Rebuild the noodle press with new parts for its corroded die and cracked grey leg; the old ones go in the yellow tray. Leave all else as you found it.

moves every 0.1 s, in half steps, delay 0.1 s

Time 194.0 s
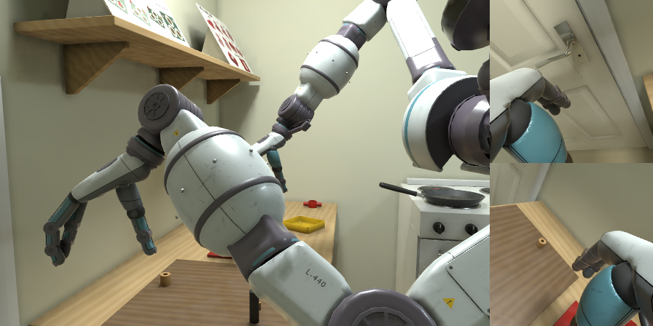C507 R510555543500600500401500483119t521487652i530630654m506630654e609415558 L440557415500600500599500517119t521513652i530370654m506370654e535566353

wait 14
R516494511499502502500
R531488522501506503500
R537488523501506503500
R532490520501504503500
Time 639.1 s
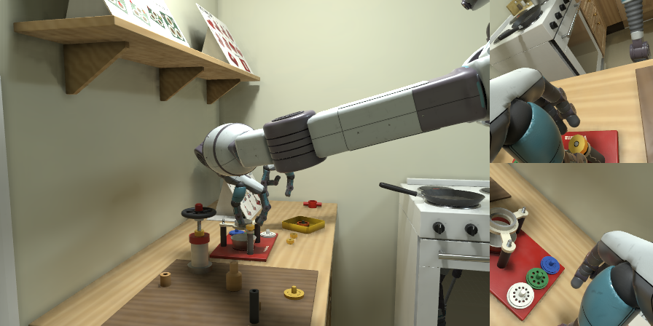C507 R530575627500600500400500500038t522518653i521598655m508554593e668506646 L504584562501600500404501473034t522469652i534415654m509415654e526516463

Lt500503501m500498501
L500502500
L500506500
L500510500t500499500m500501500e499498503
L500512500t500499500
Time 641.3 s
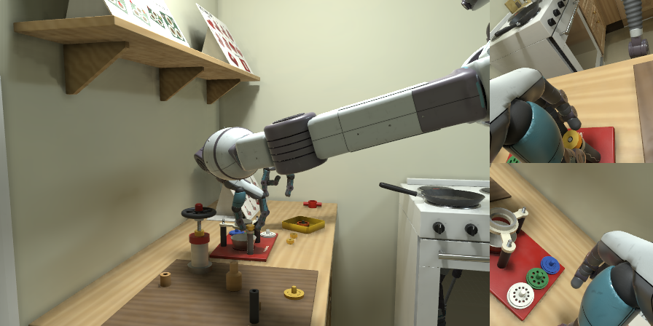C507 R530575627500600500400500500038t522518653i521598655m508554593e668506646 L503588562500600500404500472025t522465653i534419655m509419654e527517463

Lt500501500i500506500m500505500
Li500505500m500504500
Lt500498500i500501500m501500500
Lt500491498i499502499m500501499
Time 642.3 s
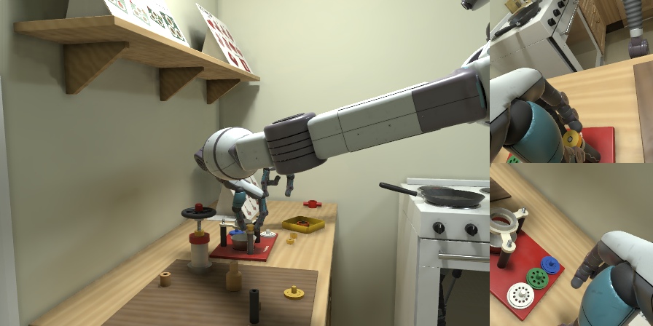C507 R530575627500600500400500500038t522518653i521598655m508554593e668506646 L503588562500600500404500472019t522463653i534424655m508424654e527517463

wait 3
L503500501
hold
hold
L503498501
L503496501
hold
L503496501500496500500
L503496501500478500500
L503496501500458500500
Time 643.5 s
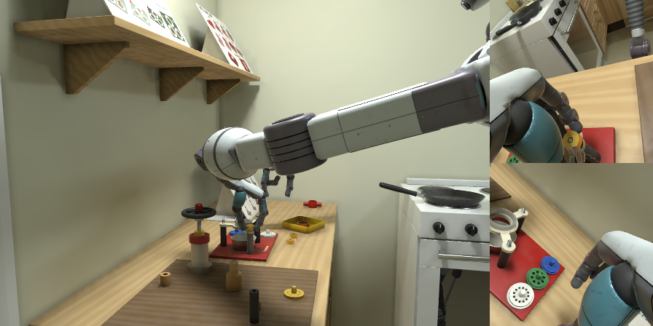C507 R530575627500600500400500500038t522518653i521598655m508554593e668506646 L504588562500600500405500470019t522464653i534425655m508424654e526517463

L502496499500436500500e484508416
L502498499501420502500e484504398
L502498499503412501500e486502393
L500498500503412501500e489496400
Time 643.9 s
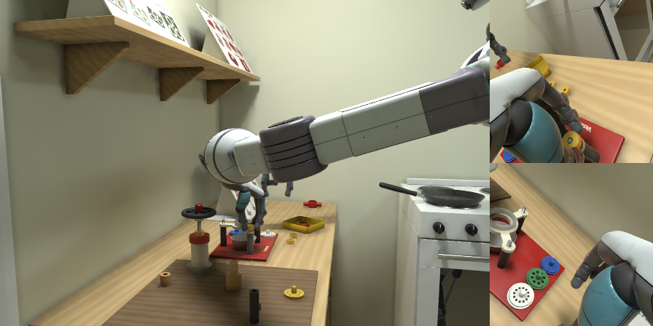C507 R530574627500600500400500500038t522518653i521598655m508554593e668506646 L504588562500600498430498428019t520463653i534426655m509421655e524518448

L498498501504418500500t505485497i499503499m499511496e491488417
L495498503503424501500t504485496i499503498m499512495
L490500503503428501500
L486500503504430503500m497513495e501502459
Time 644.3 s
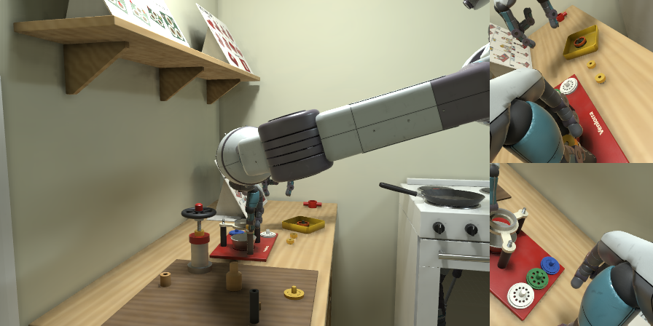C507 R531574627500600500400500500038t522518653i521598655m508554593e668506646 L506588562501600498480499402017t523461653i533431653m512416657e522516431

L496502502500500500500i500501500m496514495e500500500
Lm496513495
hold
Lt498493498
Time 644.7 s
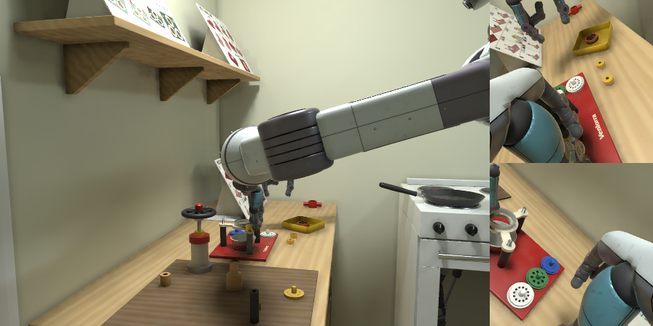C507 R530575627500600500400500499038t522518653i521598655m508554593e668506646 L507588563503600499485499401008t526455651i533432652m510422655e522515429

hold
hold
L487502497m499509497
Lt497494498
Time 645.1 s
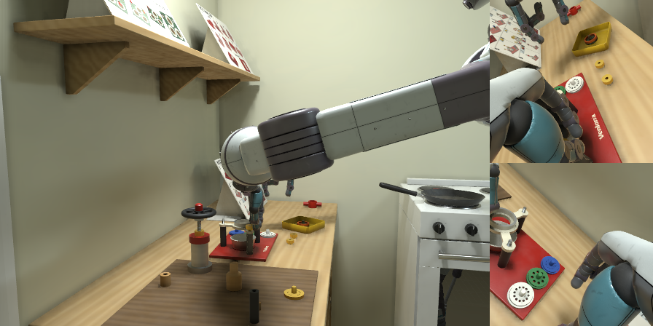C507 R530574627500600500400500500038t522518653i521598655m508554593e668506646 L507588563502600499485499401006t526454651i533432652m510422655e522515429

hold
Li500501500
hold
Lt497493498
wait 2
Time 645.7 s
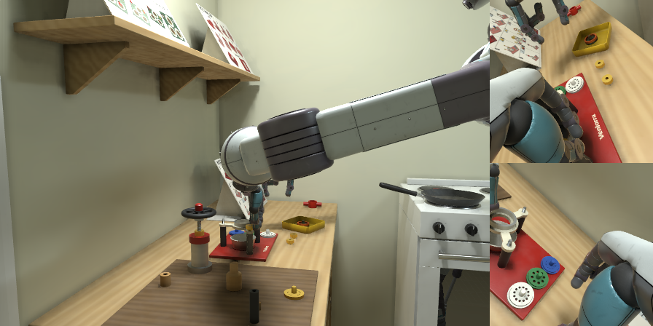C507 R530574627500600500400500500038t522518653i521598655m508554593e668506646 L507588563502600499485499401005t526453651i533433652m510422655e522515429

Lm499509496
hold
Li500501500
Lm499509497
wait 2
Lt497494498
Lm498509496
hold
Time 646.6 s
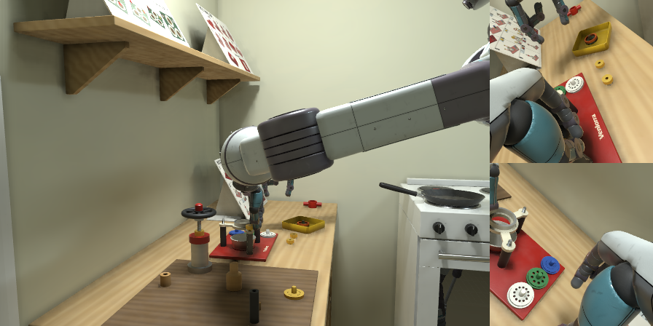C507 R530574627500600500400500500038t522518653i521598655m508554593e668506646 L507588563502600499486499401003t526452651i533433652m510423655e522515429

hold
hold
Lm499509497
hold
Li500501500
hold
Lt497495499
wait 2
L485498497t496500499i500498500m499506497
L485496497t496505501i501494501m499503498
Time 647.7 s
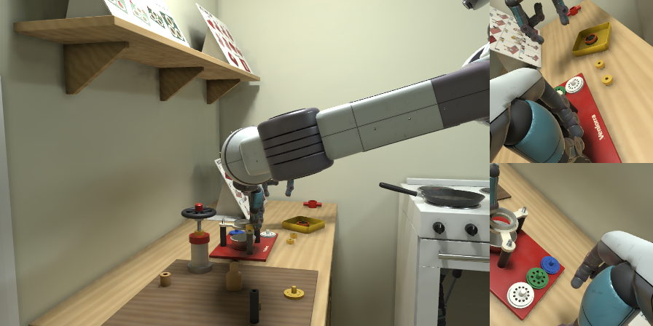C507 R530574627500600500400500500038t522518653i521598655m508554593e668506646 L507588563503600499485499401002t526450651i533433653m510424655e522515429

L485496497t495513502i501489502m499498499
Lt495517503i501487502m499493499
Lt494521502i500487501m500489500
Lt494519500i500489500m500489500
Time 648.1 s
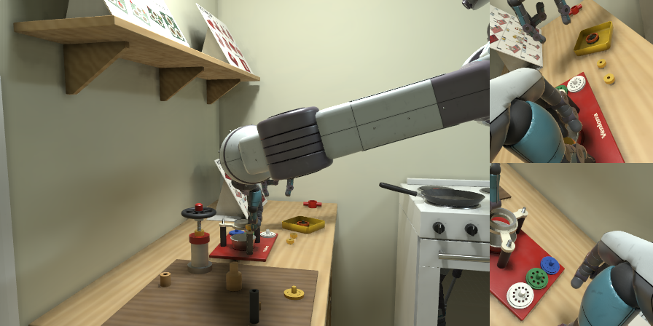C507 R530574627500600500400500499038t522518653i521598655m508554593e668506646 L506587562502600499486499401024t524464653i534420655m509419654e521515429

Lt498510500m500494500
Lt500500499i500497500m500498500
Lt501496500
Lt501496500
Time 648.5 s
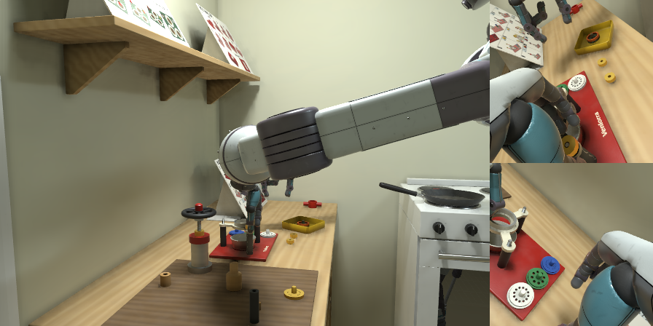C507 R530575627500600500400500500038t522518653i521598655m508554593e668506646 L506587562502600499486499401042t520475653i534412655m509412654e521514429

hold
hold
L497496499500502500500
L495492498500504500500
L491486500501508502500
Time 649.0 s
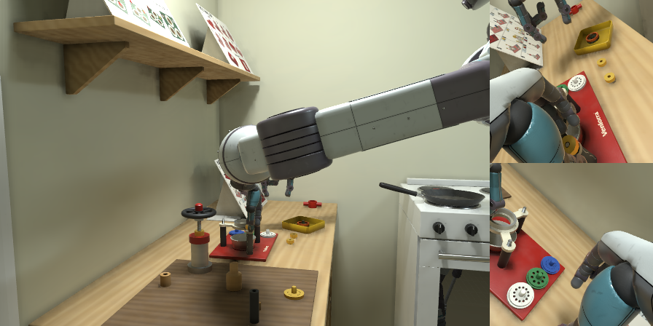C507 R530575627500600500400500500038t522518653i521598655m508554593e668506646 L505587562502600499485499401041t521473653i534412655m509412654e521514429

L491486500501510502500i500499500m500499500
L491486500501510502500
L492488497501508502500
L493490499501506502500
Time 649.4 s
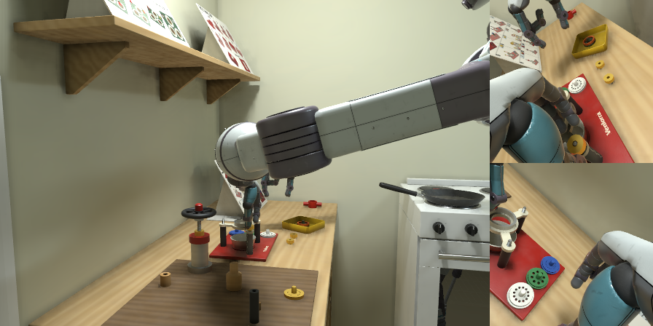C507 R530575627500600500400500500038t522518653i521598655m508554593e668506646 L503584562500600500478500402042t521473653i534411655m509411654e521514429

L495494498
L497498499
hold
hold
L500500500500510500500
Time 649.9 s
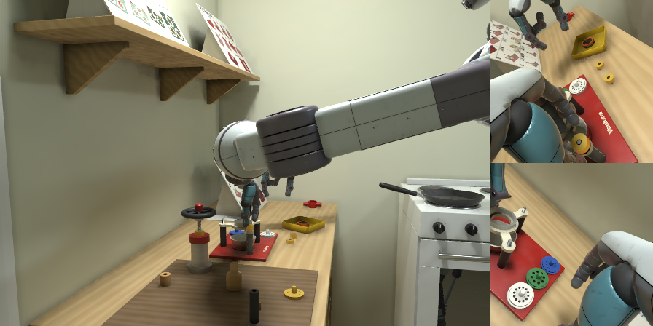C507 R530575627500600500400500500038t522518653i521598655m508554593e668506646 L502583562500600500477500403042t521473653i534411655m509411654e521514430

L500500500500518500500i500501500m500501500
L501502502500528500500
L501502502500534500500
L501502502500538500500e502502535
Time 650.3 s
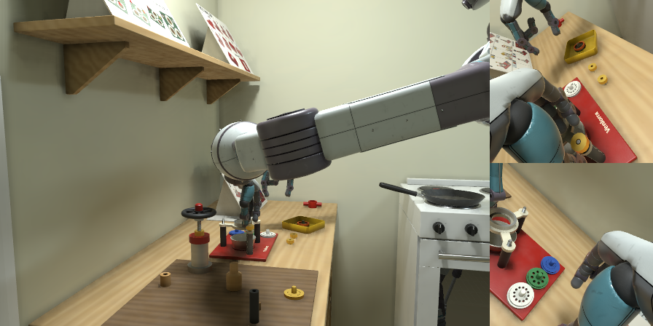C507 R530575627500600500400500500038t522518653i521598655m508554593e668506646 L502583562499600500462500408041t521473653i534412655m509411654e522516434

L501504502497538499500
L501502502497536499500
L503504501499536498500i500501500
L502502499500538500500t500499500m500501500
